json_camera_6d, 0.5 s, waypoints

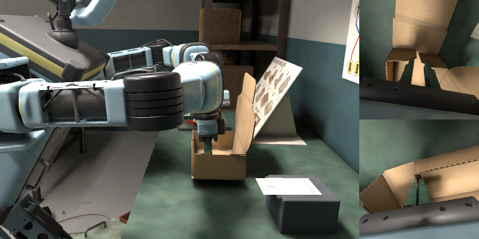R 76 111 928, 6 96 26, 3 -26 96, 2. L 109 32 1122, 9 98 15, 99 -8 -6, 24. Base. Camera 1253, 1 -97 -26
{"right": {"position": [0.076, 0.111, 0.928], "rotation": [-0.998, 0.047, 0.047, 0.033, -0.263, 0.964], "gripper": 0.002}, "left": {"position": [0.109, 0.032, 1.122], "rotation": [0.044, -0.154, 0.987, 0.995, -0.082, -0.057], "gripper": 0.024}, "base": [0.000, 0.000, 0.000]}

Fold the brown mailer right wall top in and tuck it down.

{"right": {"position": [0.077, 0.112, 0.928], "rotation": [-0.998, 0.044, 0.047, 0.034, -0.263, 0.964], "gripper": 0.000}, "left": {"position": [0.106, 0.052, 1.128], "rotation": [0.044, -0.158, 0.986, 0.996, -0.065, -0.055], "gripper": 0.028}, "base": [0.000, 0.000, 0.000]}
